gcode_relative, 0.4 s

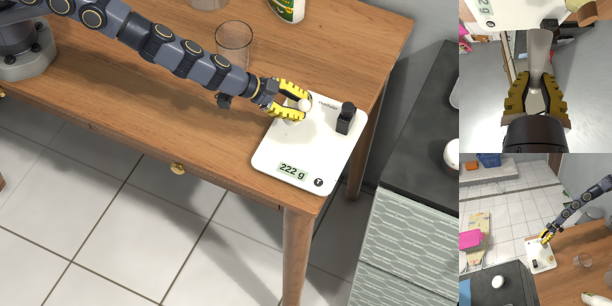R 445 479 162, 27 79 -55, -82 49 30, 14. Camera 1203 147 1288, -52 14 -84, 30 95 -3

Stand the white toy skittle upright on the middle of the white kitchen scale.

G91 G1 X-7.1 Y22.6 Z-15.8 A3.4 B-12.4 C10.0 S7.1
